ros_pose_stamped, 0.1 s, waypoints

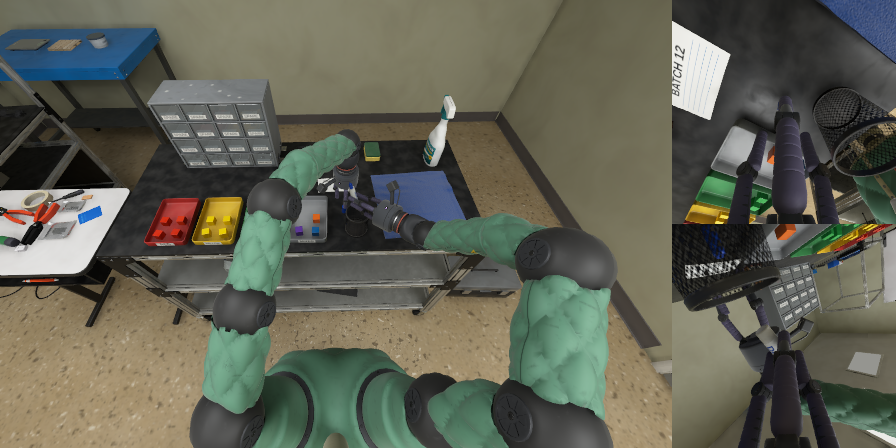R 569 -76 174, 66 74 -15, -75 63 -20, 25. L 661 -51 74, 0 0 -100, -50 -87 0, 50. Camera 48 -4 790, 57 -1 -82, -3 -100 0
right_pose: {position: {x: 0.5690, y: -0.0764, z: 0.1740}, orientation: {x: -0.380, y: 0.658, z: 0.203, w: 0.617}}
right_gripper: {position: 0.0249}
left_pose: {position: {x: 0.6611, y: -0.0508, z: 0.0739}, orientation: {x: 0.966, y: -0.259, z: 0.002, w: 0.001}}
left_gripper: {position: 0.0501}

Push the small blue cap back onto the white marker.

right_pose: {position: {x: 0.5688, y: -0.0764, z: 0.1749}, orientation: {x: -0.381, y: 0.661, z: 0.200, w: 0.615}}
right_gripper: {position: 0.0000}
left_pose: {position: {x: 0.6595, y: -0.0508, z: 0.0470}, orientation: {x: 0.956, y: -0.293, z: 0.002, w: 0.001}}
